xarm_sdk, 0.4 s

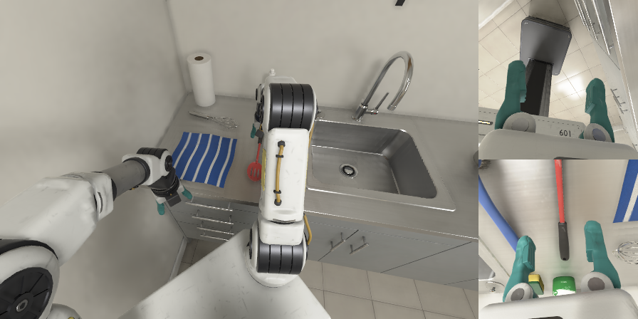R 432 -455 1014, 5 -4 -100, 57 82 0, 59. L 338 -47 1043, 0 0 -100, 0 -100 0, 72. Camera 4 -45 1598, 51 -35 -79, -57 -82 0
right.set_servo_cartesian([431.9, -454.6, 1013.7, -179.7, 4.0, 145.1])
right.set_gripper_position(696)
left.set_servo_cartesian([337.7, -46.9, 1042.7, -179.9, 0.1, 0.0])
left.set_gripper_position(850)

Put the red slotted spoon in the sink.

right.set_servo_cartesian([459.7, -476.6, 974.0, -180.1, 6.8, 135.5])
right.set_gripper_position(530)
left.set_servo_cartesian([337.9, -46.9, 1042.6, -180.0, 0.1, 0.0])
